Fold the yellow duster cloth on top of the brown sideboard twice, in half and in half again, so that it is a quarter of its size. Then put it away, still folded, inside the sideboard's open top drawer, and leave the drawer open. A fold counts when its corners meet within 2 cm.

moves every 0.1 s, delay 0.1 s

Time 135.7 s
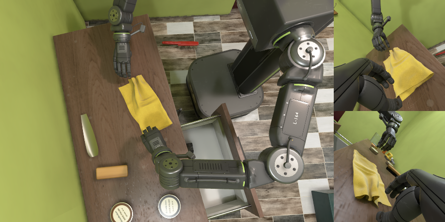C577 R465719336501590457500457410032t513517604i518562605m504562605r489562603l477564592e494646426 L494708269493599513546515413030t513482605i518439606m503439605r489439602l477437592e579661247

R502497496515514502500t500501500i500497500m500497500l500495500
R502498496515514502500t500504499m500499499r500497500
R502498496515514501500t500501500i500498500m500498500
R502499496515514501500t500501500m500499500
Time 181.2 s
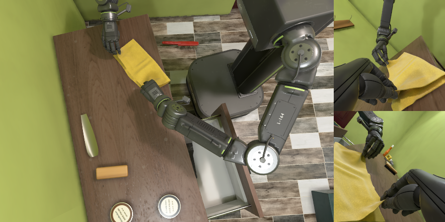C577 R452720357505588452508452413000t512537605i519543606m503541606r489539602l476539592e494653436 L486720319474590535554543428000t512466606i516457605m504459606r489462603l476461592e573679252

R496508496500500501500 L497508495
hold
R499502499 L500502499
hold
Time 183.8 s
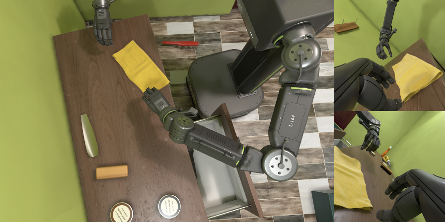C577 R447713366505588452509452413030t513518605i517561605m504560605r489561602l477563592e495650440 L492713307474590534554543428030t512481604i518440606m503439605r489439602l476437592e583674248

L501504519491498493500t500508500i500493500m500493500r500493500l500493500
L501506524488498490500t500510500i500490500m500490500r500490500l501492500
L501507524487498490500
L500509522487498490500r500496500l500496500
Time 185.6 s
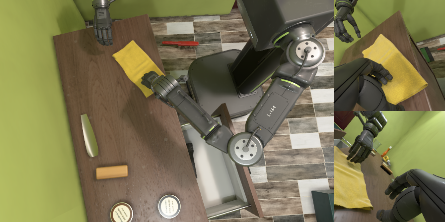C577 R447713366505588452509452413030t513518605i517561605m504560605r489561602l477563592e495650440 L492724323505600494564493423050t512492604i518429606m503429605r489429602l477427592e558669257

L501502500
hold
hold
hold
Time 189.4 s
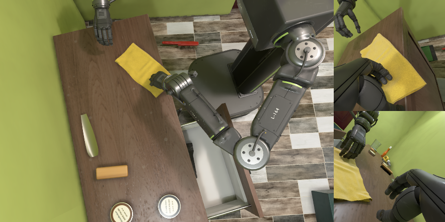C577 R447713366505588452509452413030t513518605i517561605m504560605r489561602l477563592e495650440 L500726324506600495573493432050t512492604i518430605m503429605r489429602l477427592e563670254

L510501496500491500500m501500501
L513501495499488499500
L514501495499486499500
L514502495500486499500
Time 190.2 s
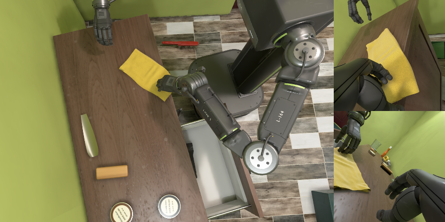C577 R447713366505588452509452413030t513518605i517561605m504560605r489561602l477563592e495650439 L508726321507600498590493457050t512492604i518430606m504429605r489429602l477427592e570672251

L507501498499493500500m499501500
Li500501499
hold
L501501500500500499500
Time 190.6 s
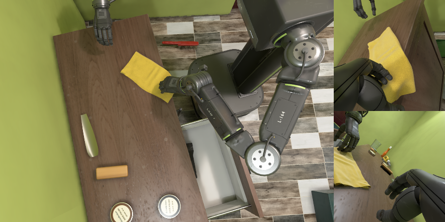C577 R447713366505588452509452413030t513518605i517561605m504560605r489561602l477563592e495650439 L509726320507600498592493462049t512492604i518430605m503430605r489429602l477427592e571672251

Li500499500
hold
hold
L502496500502500505500
L503493499503500510500t500497500i500503500m500503500r500503500l500501500
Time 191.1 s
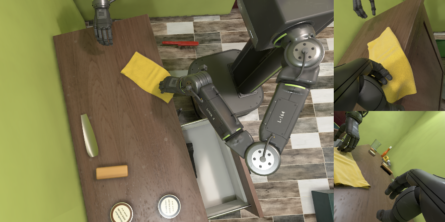C577 R447713366505588452509452413030t513518605i517561605m504560605r489561602l477563592e495650439 L509726321507600498592493462049t512492604i518430605m503430605r489429602l477427592e572672251

L505494498505500514500t500496500i500502500m500501500r500507500l500507500
L507499497506500515500t501491499i500505500m500502499
L509503496507500516500t500499500i500501500m501500500r500502500l500501499
L509505496507500516500t500495500i500504500m500503500r500504500l500503499
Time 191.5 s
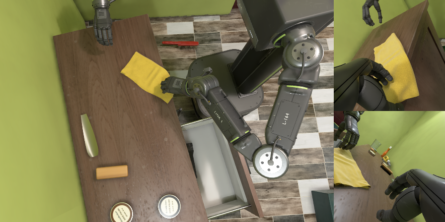C577 R447713366505588452509452413030t513518605i517561605m504560605r489561602l477563592e495650440 L510724320493600503592508462043t513487604i518433605m503432605r489435602l477433592e579673249

L509506496507500516500t500502500i500499500m500501500r500498500l500498500
L509508496506500516500t500502500i500499500m500501500
L508509496506500516500
L508510497506500515500
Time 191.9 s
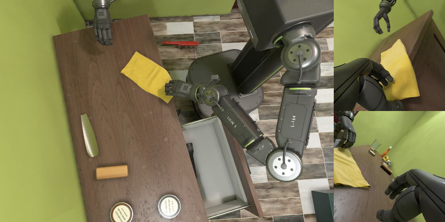C577 R447713366505588452509452413030t513518605i517561605m504560605r489561602l477563592e495650439 L512726319473596511589529464040t513487604i518434605m503433605r489434602l476432592e590675247

L506507498504500510500
L504503500502500505500
hold
hold
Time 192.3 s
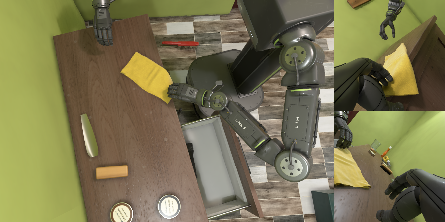C577 R447713366505588452509452413030t513518605i517561605m504560605r489561602l477563592e495650439 L514729318461590516584543466042t513488604i518433605m503433605r489433602l477431592e597678247

hold
hold
L501485500499502498500t500503500i500498500m500497500r500497500l500498500
L499472502498503495500i500497500l500497500
L488470507495505490500t500508500i500492500m500492500r500492500l501495500
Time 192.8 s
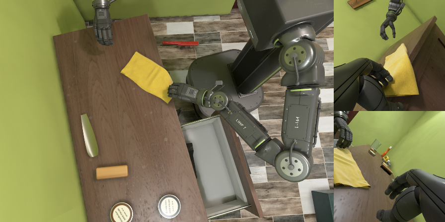C577 R447713366505588452509452413030t513518605i517561605m504560605r489561602l477563592e495650439 L514726318462591516584541465045t513489604i518432605m503432605r489432602l476430592e597675247

L475479514493506486500t500511500i500489500m500489500r500489500l500490498
L464489520492507483500
L459495523491508483500l500495498e427492516
L458501524491510484500
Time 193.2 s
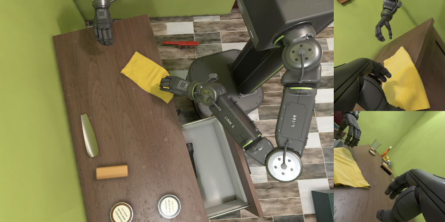C577 R447713366505588452509452413030t513518605i517561605m504560605r489561602l477563592e495650439 L505720322479597511587524456066t512500604i518421605m503421605r489421602l477421590e577673249

L460506523491510485500
L473512517494507489500
L487516509496504493500
L497513503498501497500
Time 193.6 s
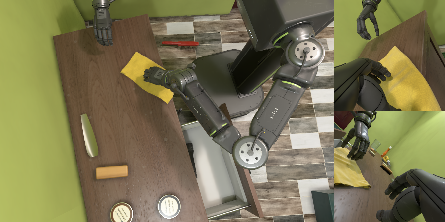C577 R446713366505588452509452413030t513518605i517561605m504560605r489561602l477563592e495650440 L493723329497600503584504446068t512501604i518421605m503421605r489420602l477420590e559671257

hold
hold
L501500500
hold
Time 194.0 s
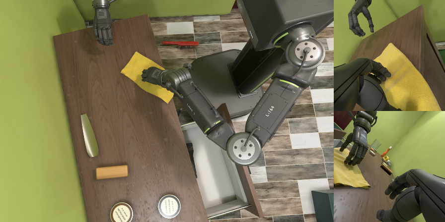C577 R447713366505588452509452413030t513518605i517561605m504560605r489561602l477563592e495650440 L492726330498600501584502445068t512501604i518421605m503421605r489420602l477420590e558671257

L501500500
L501502500
L501504500
L501504500
L501503500
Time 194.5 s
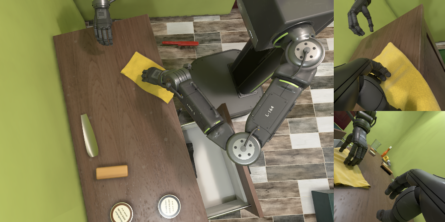C577 R447713366505588452509452413030t513518605i517561605m504560605r489561602l477563592e495650440 L492726330498600501584502445068t512501604i518421605m503421605r489420602l477420590e558672258

hold
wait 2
Lt501500501
L501502500500500500500
L500502499500498500500
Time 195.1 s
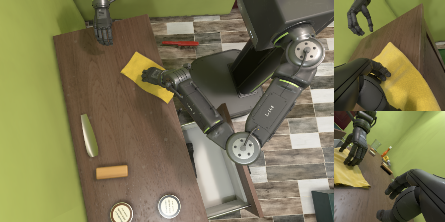C577 R447713366505588452509452413030t513518605i517561605m504560605r489561602l477563592e495650439 L492726330499600501584502445068t512501604i518421605m503421605r489420602l477420590e558672258

L499502498500495500500
L497502496500491500500
L495502494500487500500
L494502493500484500500t500499500m500500501
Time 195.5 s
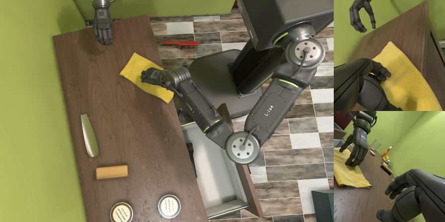C577 R447713366505588452509452413030t513518605i517561605m504560605r489561602l477563592e495650440 L491726329500600500588501453069t514502605i518421605m504421605r489420602l477420590e558673258

L494502492500483501500
L494502492500482501500t499498500
L495502491500482500500t499498500
L496502493500485500500m499499500
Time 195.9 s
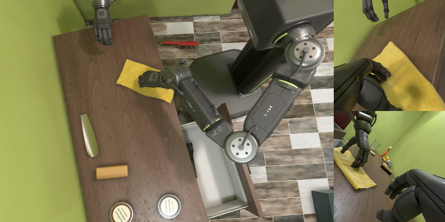C577 R447713366505588452509452413030t513518605i517561605m504560605r489561602l477563592e495650439 L489726326499600500596501473069t513502605i518421605m504421605r489420602l477420590e557675259

L498502495500490500500t499497499
L500502498
Lt499497500
hold
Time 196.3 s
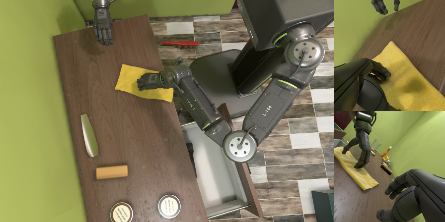C577 R447713366505588452509452413030t513518605i517561605m504560605r489561602l477563592e495650439 L488726325499600500598501481068t512500604i518421605m503420605r489420602l477420590e557676260

Lm499500501
hold
Lm499501500
L501502498500498500500
L500502497500495500500t501499501
L500502495500491500500
L500502493500487500500t500499501
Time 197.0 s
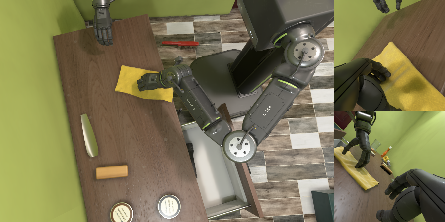C577 R447713366505588452509452413030t513518605i517561605m504560605r489561602l477563592e495650439 L488726324499600500599501486068t513501605i518421605m503420605r489420602l477420590e557676260

L501502492500485500500
L501502491500484500500t499499500m501500500
L501502492500485500500
L501502493500486500500m501500501
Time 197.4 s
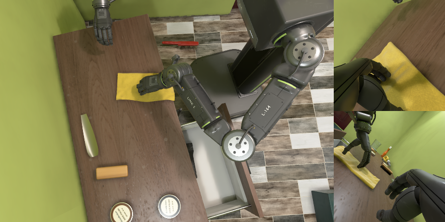C577 R447713366505588452509452413030t513518605i517561605m504560605r489561602l477563592e495650440 L488726322499600500600501502068t514501605i518421605m503420605r489420602l477420590e557677260

L502502495499490500500t498499500
hold
hold
L502502499500499500500m499501500
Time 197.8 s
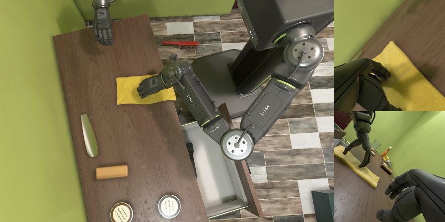C577 R447713366505588452509452413030t513518605i517561605m504560605r489561602l477563592e495650440 L488726320499600500599501513068t513501605i518421605m504420606r489420602l477420590e556679261

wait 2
Lm499501500
L503502500
L506502500e500496499
L507501500e500492497
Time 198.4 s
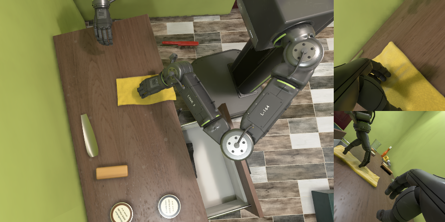C577 R447713366505588452509452413030t513518605i517561605m504560605r489561602l477563592e495650440 L488726320499600500599501514067t512500605i518421605m503420605r489420602l477420590e556678261

L505499500t499500499e499491497
L503496500e498491498
L502490500t500501499e497488498
L508485501500503501500t501495500i500507500m501505500r500505500l500505502e502486494
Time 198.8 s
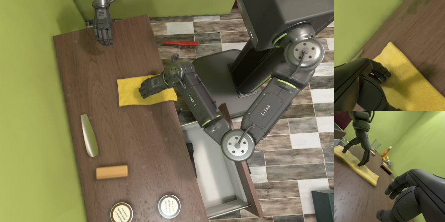C577 R447713366505588452509452413030t513518605i517561605m504560605r489561602l477563592e495650440 L489725320499600500599501514067t512500604i518421605m503421605r489420602l477420590e556675260

L519482502500509505500t501493501e513489489
L529484503499512509500t501493501i500506501m500505500r500505500l500505502e524494483
L535489503499513512500i500503500m500505500r500505500l500504501e531499482
L535496504500510515500t500495500i500503500m500501500e532506485
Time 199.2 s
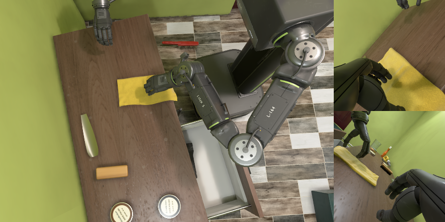C577 R447713366505588452509452413030t513518605i517561605m504560605r489561602l477563592e495650440 L497720321489599499599511502053t513493605i518428606m503427606r489426602l477426592e562672255

L533502504500506517500t500500499i500501500m500502500r500502500l500501500
L528508504501502519500t500498500i500502500m500502500r500501500
L523513504501500519500t500501500i500499500m500502500
L517518504501500518500i500499500
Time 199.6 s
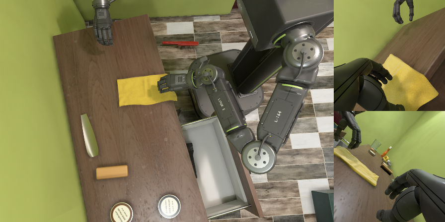C577 R447713366505588452509452413030t513518605i517561605m504560605r489561602l477563592e495650440 L507721322468595501595532497049t513491605i518430605m503429606r489429602l477427592e573678252

L511522503501500515500i500499500
L506521501501500511500
L503513501
L502506501500500502500
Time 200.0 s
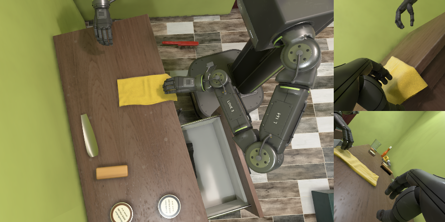C577 R447713366505588452509452413030t513518605i517561605m504560605r489561602l477563592e495650439 L509728323455589502589545497050t513492605i518429605m503430606r489429602l477427592e578683252

hold
L501500500
hold
L502500499
L504501498
L505502498
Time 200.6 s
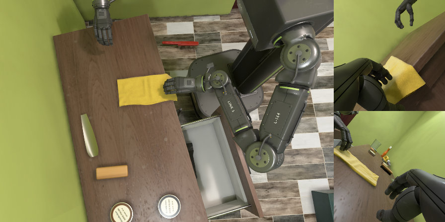C577 R447713366505588452509452413030t513518605i517561605m504560605r489561602l477563592e495650439 L509728323454589502589546497050t513492605i518429605m503430606r489429602l477427592e579685253

L504503499
L502503500
L501503500
hold
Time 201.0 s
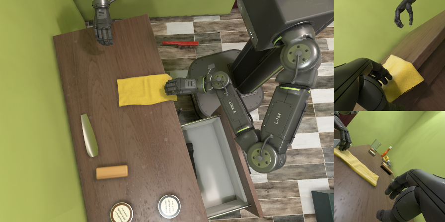C577 R447713366505588452509452413030t513518605i517561605m504560605r489561602l477563592e495650439 L510730322454589502589546497050t513492605i518429605m503430606r489429602l477427592e580685252

hold
hold
L502499499500499506500
L502499498500497512500e505507502
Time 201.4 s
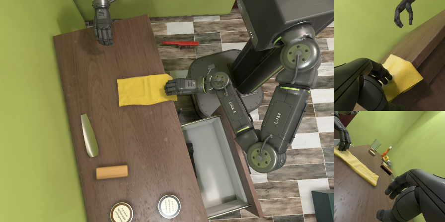C577 R447713366505588452509452413030t513518605i517561605m504560605r489561602l477563592e495650439 L510730322454589502589546497050t513492605i518429605m503430606r489429602l477427592e580685252

L501501498500496516500
L499503500500497518500
L496506501500498518500
L493506501500498517500
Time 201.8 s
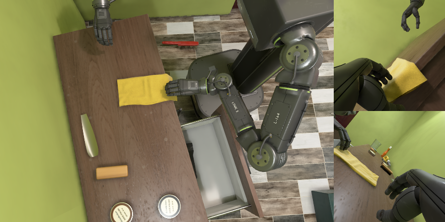C577 R447713366505588452509452413030t513518605i517561605m504560605r489561602l477563592e495650439 L509730321438578499578562501050t513492605i518429605m503430606r489429602l477427592e583690254

L490504500500499511500e501514508
L488501500e500510506
L490499500
L493498500
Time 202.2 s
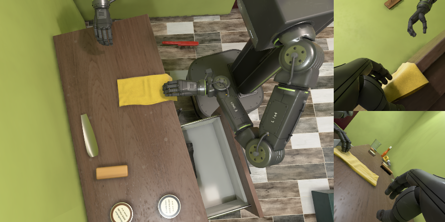C577 R447713366505588452509452413030t513518605i517561605m504560605r489561602l477563592e495650439 L506731321429570499570571502050t513492605i518429605m503430606r489429602l477427592e583694256

L496498500
hold
hold
hold
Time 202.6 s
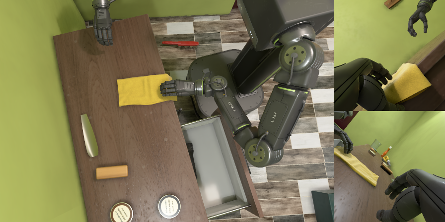C577 R447713366505588452509452413030t513518605i517561605m504560605r489561602l477563592e495650439 L504731321429570499570571502050t513492605i518429605m503430606r489429602l477427592e582694257

L499500500
L498500500499499501500
L499498500
L502495501
L504492501
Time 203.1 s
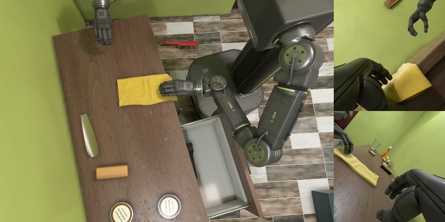C577 R447713366505588452509452413030t513518605i517561605m504560605r489561602l477563592e495650439 L503731321428569498569572502050t513492605i518429605m503430606r489429602l477427592e582694257

L505490500
L505489500
L505489500
L503489501
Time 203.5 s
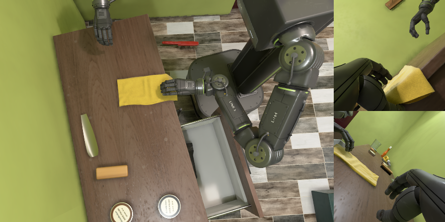C577 R447713366505588452509452413030t513518605i517561605m504560605r489561602l477563592e495650439 L504728321428570497570572502050t513492605i518429605m503430606r489429602l477427592e583693256

L502489501
L501492500
hold
hold
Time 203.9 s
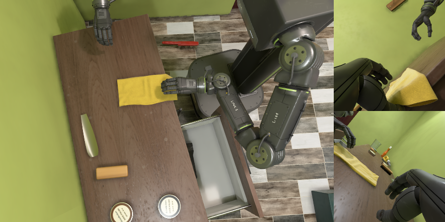C577 R447713366505588452509452413030t513518605i517561605m504560605r489561602l477563592e495650439 L505724321428569497569572502050t513492605i518429605m503430606r489429602l477427592e583692255

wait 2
L501497501501501500500t500498500i500501500m500501500r500505500l500504500
L502494501t500493500i500503500m500502500r500506500l500506500
L501491500t500496500i500505500m500504500r500504500l500503500
L501491500t500496500i500503500m500502500r500504500l500504499
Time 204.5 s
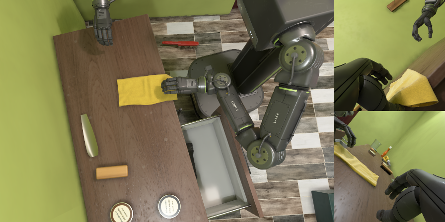C577 R447713366505588452509452413030t513518605i517561605m504560605r489561602l477563592e495650439 L505723322428570499570572502047t513490605i518430605m503430606r489433602l477431592e583692255

L499491500t500499500m500502500r500502500l500500499
L499492500t500496500i500505500m500506500r500504500l500504500
L498493500t500496500r500503500l500503500
L499495500t500496500i500505500m500505500
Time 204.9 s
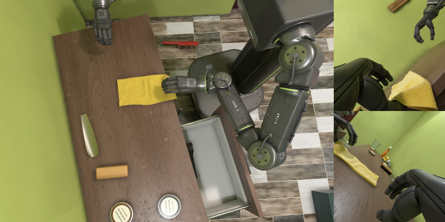C577 R447713366505588452509452413030t513518605i517561605m504560605r489561602l477563592e495650439 L505720321428570499570572502039t513486605i518434605m503434606r490436602l477434591e583691254

Lt500496499m500501499r500505500l500505500
Lt500499500m500501500r500501500l500501500
Lr500499500
Lr500498500l500498500
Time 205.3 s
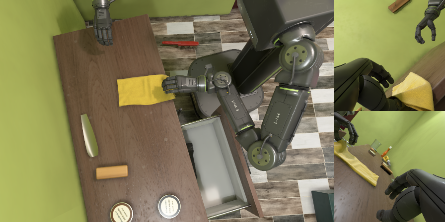C577 R447713366505588452509452413030t513518605i517561605m504560605r489561602l477563592e495650439 L504719321428570499570572502030t513482604i518439605m503439605r490440602l477438592e583690254

hold
Lt500497500i500503500m500503500r500503500l500502500
L501500501t500495499m500502499r500506500l500506500
L502501501t500498500i500502500m500502500r500502500l500502500
L503501500t500499500r500504500l500504500
L503501500t500496499i500503499m500502500r500504500l500504500
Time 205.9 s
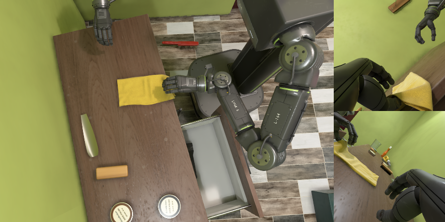C577 R447713366505588452509452413030t513518605i517561605m504560605r489561602l477563592e495650439 L504720322428570499569572502025t513479604i518442605m504442605r490443602l477441592e583691254

L503501500t500499500i500502500m500502500r500502500l500502500
L503501500t500496500i500504500m500505500r500505500l500505500
L503502500i500503501m500505500r500506500l500505500
L504502501t500496500i500505500m500505500l500505500
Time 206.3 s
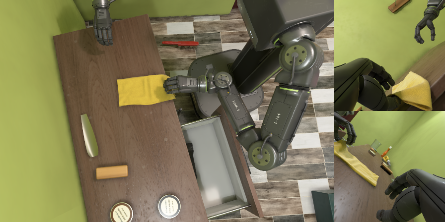C577 R447713366505588452509452413030t513518605i517561605m504560605r489561602l477563592e495650439 L505720321428570499570572502020t513477604i518444605m504444605r489447602l476445592e584691254

L504502501t500496500i500505500m500505500r500506500l501505500e498498500
L503502501i500506500m500505500r500506500l501505500
L502501500t500496500i500505500m500505500r500506500l500505500
Lt500496500i500506500m500505500r500506499l500505500
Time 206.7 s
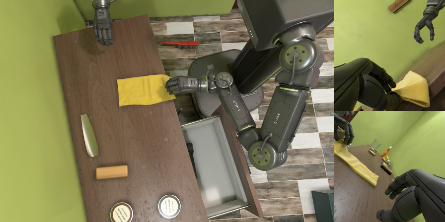C577 R447713366505588452509452413030t513518605i517561605m504560605r489561602l477563592e495650439 L506721322428569499569572502009t513472604i518450606m504451606r489455603l477452592e584690254

Li500506500m500505500r500505499l500505500
Lt499496500i500506499m500506500l500505500
Lt499496500i500507498m500506499r500502500
Lt500495500m500506499
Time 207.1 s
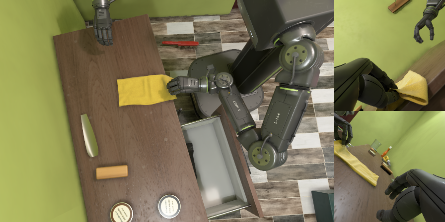C577 R447713366505588452509452413030t513518605i517561605m504560605r489561602l477563592e495650439 L506721321428570499569572502000t513469605i518456606m504457606r489461602l477458592e584690254

Lt500493499m500504499
Lt501493498i499503499
Lt501486495i499507497m500505497
Lt502481493i498510496m501506497
Li498510496m501506497
Lt502481493
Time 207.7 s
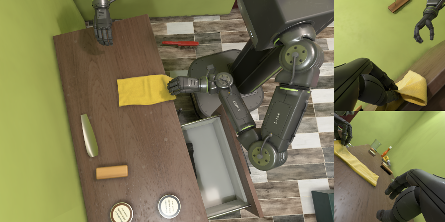C577 R447713366505588452509452413030t513518605i517561605m504560605r489561602l477563592e495650439 L506721321428570499570572502000t512468605i518457606m503460606r489462602l477460592e584690254

hold
Li500511496
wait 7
L497492500500500498500
L494484499499500495500
L492477499499500494500
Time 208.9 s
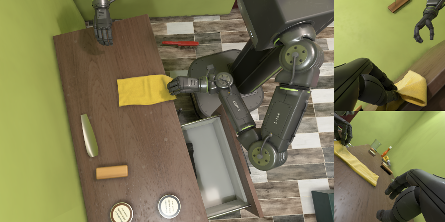C577 R447713366505588452509452413030t513518605i517561605m504560605r489561602l477563592e495650439 L506721321429570499570571502000t512468605i517458605m503460606r489462602l477460592e583690254

L491475499500500493500
L489471498500500492500
L487468498500500490500
L485465497500500489500
